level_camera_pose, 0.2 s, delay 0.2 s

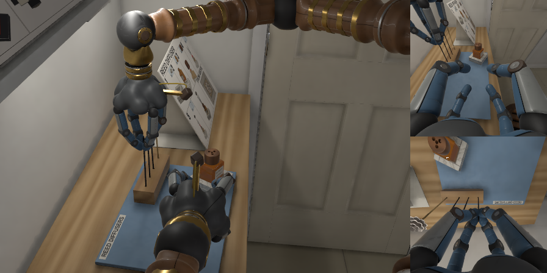R -139 592 913, 0 100 0, -81 0 -58, 0, tips 0 -10 179, 10 -1 179, 0 9 179, -9 -1 180. L 6 601 717, 10 41 91, 73 -65 21, 60, tips 0 40 179, 40 0 179, 0 -40 179, -40 0 179. Camera 787, 1 53 85, 100 -2 0
R465648478500600500419500442000t500500500i500500500m500500500r500500500 L501650429510541591573435521060t500500500i500500500m500500500r500500500

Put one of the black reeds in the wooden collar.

R465643478500600500419500442000t500503498i493500496m500495497r507500496
